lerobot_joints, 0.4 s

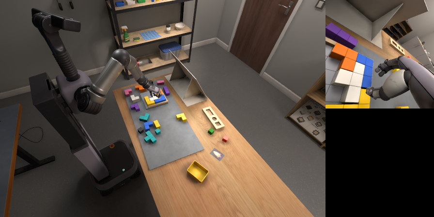R joints 130 -10 22 104 -87 -42 137, 506 -56 916, 0 0 -100, 76 -65 0, 37, tips 12 15 105, 20 64 106, 5 64 105, -8 34 55. Torso joints 813. Base. Camera 84 -854 1820, 34 56 -76, 85 -53 -1
{"j1.pos": 129.5, "j2.pos": -10.0, "j3.pos": 21.7, "j4.pos": 104.0, "j5.pos": -86.8, "j6.pos": -42.2, "j7.pos": 136.9, "grip.pos": 46, "thumb_x.pos": 12.3, "thumb_y.pos": 14.6, "thumb_z.pos": 104.7, "index_x.pos": 20.0, "index_y.pos": 64.3, "index_z.pos": 105.6, "middle_x.pos": 5.1, "middle_y.pos": 63.9, "middle_z.pos": 105.3, "ring_x.pos": -8.4, "ring_y.pos": 34.1, "ring_z.pos": 55.1, "t1.pos": 813.0, "forward.pos": 0.0, "left.pos": 0.0, "turn_left.pos": 0.0}

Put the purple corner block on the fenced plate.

{"j1.pos": 133.1, "j2.pos": -7.2, "j3.pos": 20.1, "j4.pos": 116.4, "j5.pos": -73.8, "j6.pos": -49.5, "j7.pos": 156.8, "grip.pos": 46, "thumb_x.pos": 12.4, "thumb_y.pos": 14.4, "thumb_z.pos": 104.7, "index_x.pos": 20.0, "index_y.pos": 65.2, "index_z.pos": 105.6, "middle_x.pos": 5.1, "middle_y.pos": 63.4, "middle_z.pos": 105.2, "ring_x.pos": -8.4, "ring_y.pos": 34.1, "ring_z.pos": 55.2, "t1.pos": 812.5, "forward.pos": 0.0, "left.pos": 0.1, "turn_left.pos": 0.0}
